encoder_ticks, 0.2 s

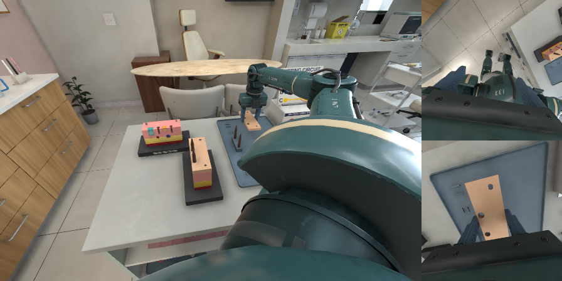R joints 77 86 -85 59 -86 82 15, 344 -692 960, 0 0 -100, -68 -74 0, 56. L joints 153 33 -93 94 -31 114 -106, 257 131 1387, 0 0 -100, 0 -100 0, 110. Torso joints 439. Base. Head -52 40. Camera 82 -67 1377, 47 -60 -64, -79 -62 0
2922,3030,1078,2720,1067,2984,2220,56,3793,2428,996,3120,1694,3350,838,110,439,0,0,2048,1457,2502

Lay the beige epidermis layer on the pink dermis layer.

2947,3036,1103,2732,1044,3028,2228,42,3793,2429,996,3121,1694,3350,838,110,440,0,0,2048,1457,2502
